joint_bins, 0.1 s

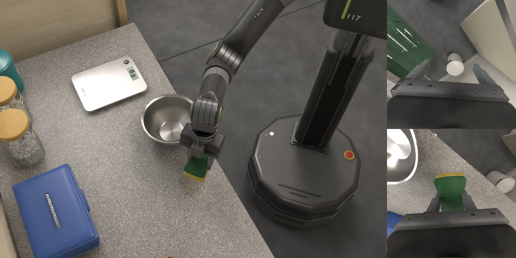R joints 29 27 88 27 -109 11, 568 -361 112, 12 -1 -99, 9 100 0, 48. L joints 45 10 62 11 -106 7, 641 234 91, 0 0 -100, 0 100 0, 110. Torso joints 880. Camera 1148 -198 1238, -51 -16 -85, -31 95 1

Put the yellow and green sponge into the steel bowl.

121 140 138 141 127 132 108 128 128 128 128 128 128 255 128
